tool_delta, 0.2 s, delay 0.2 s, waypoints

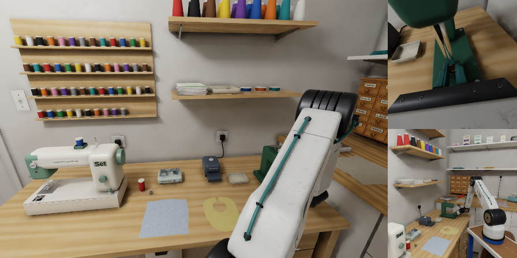R 455 596 758, -11 49 87, 99 0 13, 15. Camera 643, 0 34 94, 100 0 0

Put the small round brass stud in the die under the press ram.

R500500499500499500511
